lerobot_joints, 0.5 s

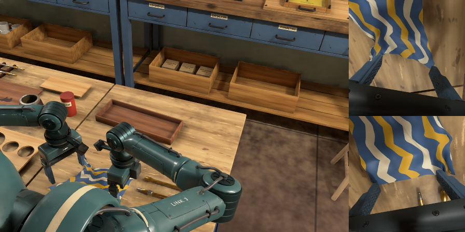R joints 66 32 -86 102 68 -86 -19, 418 -100 13, 0 0 -100, 100 -1 0, 108. L joints 63 30 -79 106 66 -93 -41, 403 83 38, 1 0 -100, -91 42 -1, 90. Torso joints 387. Base. Camera -148 -415 816, 74 23 -63, 33 -94 4
{"right_j1.pos": 65.6, "right_j2.pos": 31.7, "right_j3.pos": -85.7, "right_j4.pos": 102.0, "right_j5.pos": 67.9, "right_j6.pos": -85.9, "right_j7.pos": -19.4, "right_grip.pos": 98, "left_j1.pos": 62.6, "left_j2.pos": 29.8, "left_j3.pos": -79.1, "left_j4.pos": 106.2, "left_j5.pos": 66.1, "left_j6.pos": -93.0, "left_j7.pos": -41.2, "left_grip.pos": 82, "t1.pos": 386.8, "forward.pos": 0.0, "left.pos": 0.0, "turn_left.pos": 0.0}

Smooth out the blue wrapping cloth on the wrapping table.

{"right_j1.pos": 65.3, "right_j2.pos": 31.6, "right_j3.pos": -85.9, "right_j4.pos": 101.5, "right_j5.pos": 67.9, "right_j6.pos": -85.9, "right_j7.pos": -19.5, "right_grip.pos": 98, "left_j1.pos": 61.8, "left_j2.pos": 29.6, "left_j3.pos": -81.5, "left_j4.pos": 105.0, "left_j5.pos": 64.8, "left_j6.pos": -90.5, "left_j7.pos": -50.7, "left_grip.pos": 82, "t1.pos": 386.5, "forward.pos": 0.0, "left.pos": -0.2, "turn_left.pos": 0.0}
